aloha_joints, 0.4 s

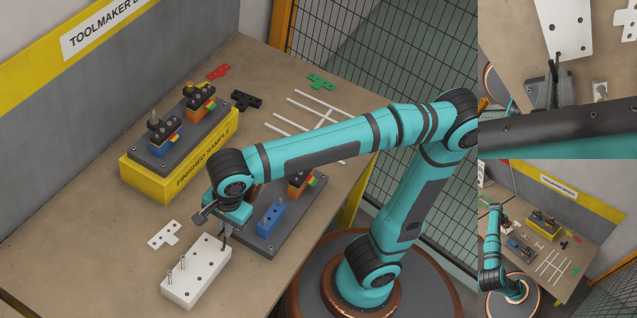R joints -41 -11 108 -1 83 140, 426 315 130, 0 -3 -100, 99 -15 0, 6. Camera 147 1043 1292, 22 -62 -76, -91 -41 7
[-0.722, -0.185, 1.889, -0.021, 1.457, 2.447, 0.05]

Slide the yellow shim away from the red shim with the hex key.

[-0.720, -0.186, 1.896, -0.021, 1.452, 2.445, 0.00]
